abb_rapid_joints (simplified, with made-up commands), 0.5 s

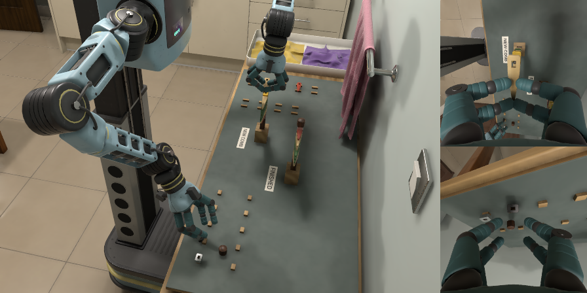R joints 70 95 -136 130 -15 -44 19, 302 -384 70, 56 -13 -82, 23 97 0, 33, tips 18 -25 131, 19 24 131, -19 25 131, -19 -25 131. L joints 80 27 -89 111 -93 90 86, 363 33 236, -11 -1 -99, 99 5 -11, 4, tips 19 10 108, 19 -10 108, -19 -7 110, -19 6 108. Torso joints 795. Base. Camera 527 -1064 976, -20 73 -66, 96 27 2
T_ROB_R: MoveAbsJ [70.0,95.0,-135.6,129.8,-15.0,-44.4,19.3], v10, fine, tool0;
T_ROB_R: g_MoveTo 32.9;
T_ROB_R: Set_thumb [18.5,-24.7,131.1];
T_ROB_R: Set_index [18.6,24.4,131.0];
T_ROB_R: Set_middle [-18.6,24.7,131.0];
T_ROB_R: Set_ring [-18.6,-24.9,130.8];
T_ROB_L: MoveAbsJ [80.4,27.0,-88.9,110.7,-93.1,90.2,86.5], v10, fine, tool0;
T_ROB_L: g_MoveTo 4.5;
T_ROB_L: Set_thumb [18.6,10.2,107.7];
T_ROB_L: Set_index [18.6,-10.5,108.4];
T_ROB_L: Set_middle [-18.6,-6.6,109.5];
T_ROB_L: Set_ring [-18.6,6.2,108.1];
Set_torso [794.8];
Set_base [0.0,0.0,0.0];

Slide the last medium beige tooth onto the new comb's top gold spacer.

T_ROB_R: g_MoveTo 32.5;
T_ROB_R: Set_thumb [18.5,-24.1,131.2];
T_ROB_R: Set_index [18.6,23.7,130.9];
T_ROB_R: Set_middle [-18.6,24.0,130.9];
T_ROB_R: Set_ring [-18.6,-24.4,130.7];
T_ROB_L: MoveAbsJ [79.1,27.0,-90.1,110.3,-94.7,88.9,86.2], v30, fine, tool0;
T_ROB_L: g_MoveTo 0.0;
T_ROB_L: Set_thumb [18.6,8.3,106.5];
T_ROB_L: Set_index [18.6,-6.7,105.7];
T_ROB_L: Set_middle [-18.6,-3.6,107.5];
T_ROB_L: Set_ring [-18.6,4.2,106.9];
Set_base [-0.2,-0.1,0.0];
